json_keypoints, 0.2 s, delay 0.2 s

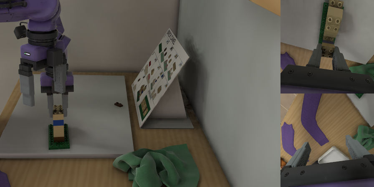R 453 -318 282, 0 0 -100, 56 83 0, 94. L 446 -60 119, 1 0 -100, 99 16 1, 31. Base. Camera 617 -1268 662, 6 93 -37, 100 -5 5
{"right": {"points": [452.7, -317.9, 401.8, 421.0, -365.0, 281.7, 485.4, -270.9, 281.9]}, "left": {"points": [445.6, -59.8, 238.6, 471.3, -55.6, 118.8, 421.4, -63.6, 118.5]}, "base": [0.0, 0.0, 0.000]}

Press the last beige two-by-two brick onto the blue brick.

{"right": {"points": [453.4, -318.0, 401.3, 421.7, -365.2, 281.2, 486.1, -271.1, 281.4]}, "left": {"points": [445.5, -59.7, 238.4, 481.7, -53.9, 118.7, 411.1, -65.4, 118.2]}}
